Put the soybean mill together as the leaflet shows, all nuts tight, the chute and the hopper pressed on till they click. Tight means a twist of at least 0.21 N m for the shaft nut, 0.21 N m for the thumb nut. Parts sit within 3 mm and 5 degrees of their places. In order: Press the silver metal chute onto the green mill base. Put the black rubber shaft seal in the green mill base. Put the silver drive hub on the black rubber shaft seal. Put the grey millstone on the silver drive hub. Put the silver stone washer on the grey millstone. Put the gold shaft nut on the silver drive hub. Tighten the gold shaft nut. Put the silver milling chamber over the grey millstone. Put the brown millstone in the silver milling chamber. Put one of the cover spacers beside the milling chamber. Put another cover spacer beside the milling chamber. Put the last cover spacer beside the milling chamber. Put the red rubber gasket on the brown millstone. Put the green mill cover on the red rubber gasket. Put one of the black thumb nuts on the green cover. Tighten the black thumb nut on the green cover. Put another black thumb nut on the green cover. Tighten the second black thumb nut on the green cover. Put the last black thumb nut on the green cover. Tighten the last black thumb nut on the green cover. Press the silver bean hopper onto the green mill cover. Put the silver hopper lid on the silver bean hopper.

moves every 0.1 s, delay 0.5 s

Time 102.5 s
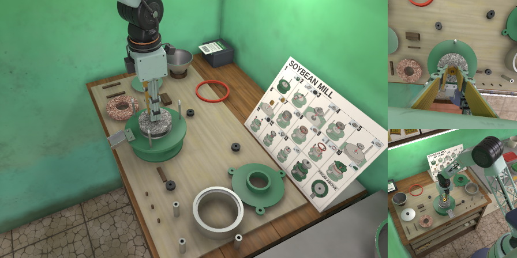C546 R467665434500600499532499405027e422483385

R500500500500540499500
R500500500500540500500
R501500500501541501500
R501500500501541500500
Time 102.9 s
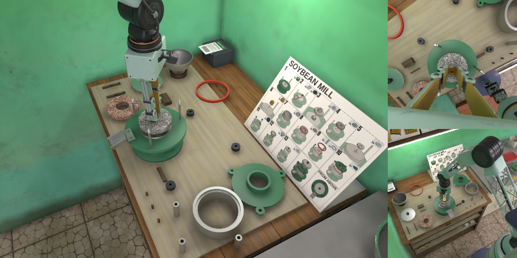C546 R467665434500600500472500404027e422483385

R500500500500541499500
R500500500499541499500
R500500500501541500500
R500500500501541501500
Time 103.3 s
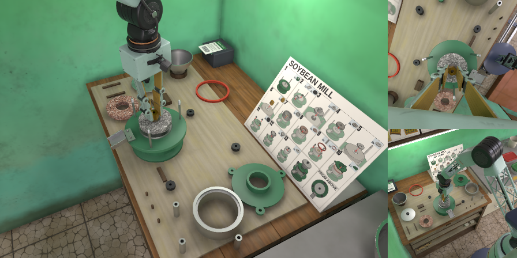C546 R467665434500600500423500436027e422483385

R500500500501540500500
R500500500499540500514
R500499500500529500511
R500499500500514500500
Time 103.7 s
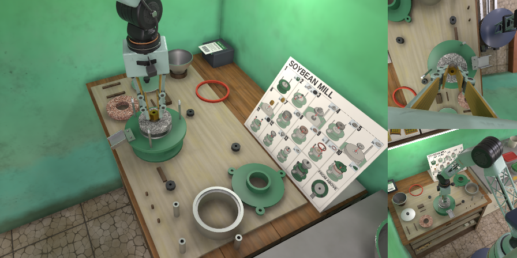C546 R467665434501600499400501492027e422483385

hold
hold
hold
R500500500
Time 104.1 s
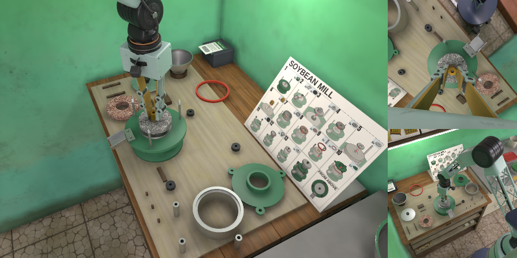C546 R467665434500600500412500548027e422483384

hold
hold
hold
R500500500500483500500
R500500500500467500500
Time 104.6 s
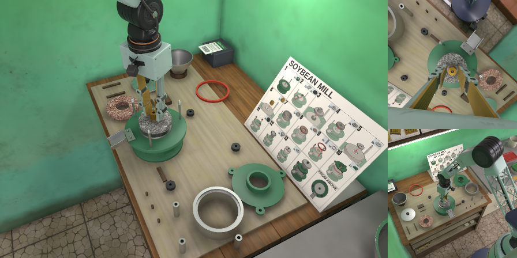C546 R467665434500600500415500553038e422483384

R500500500500459500500
R500500500500458500500
R500500500500458500500
R500500500500459500500
R500500500500459500500
R500500500500459500500
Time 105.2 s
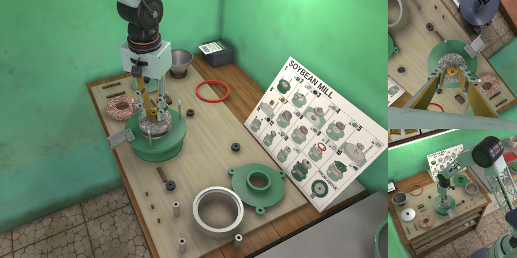C546 R467665434500600500405500532038e422483384

R500500500500459500500
R500500499500460500500
R500500499500460500500
R500500500500459500500
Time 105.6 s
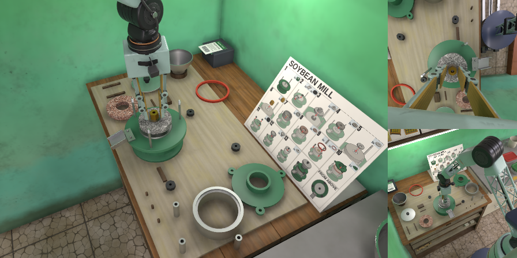C546 R467665434500600500404500471038e422483384

R500501500499459500500
R500501500499459500500
R500500501500458500500
R500499501500458500500
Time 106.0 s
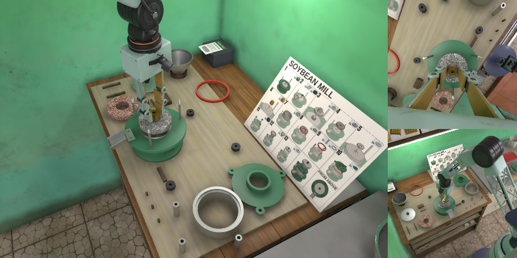C546 R467665434500600500437500422038e422483384

R500500501500458500500
R500501500500458500500
R500500500500458500500
R500500500500459500500
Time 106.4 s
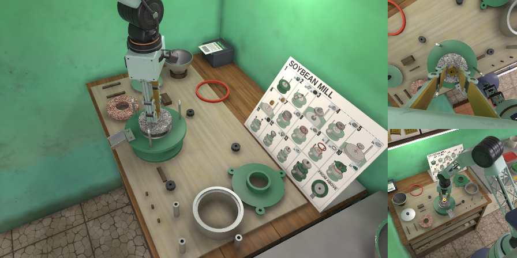C546 R467665434500600500493500400038e422483385

R500500500500459500500
R500500500500459500500
R500500500500458500500
R500500500500458500500
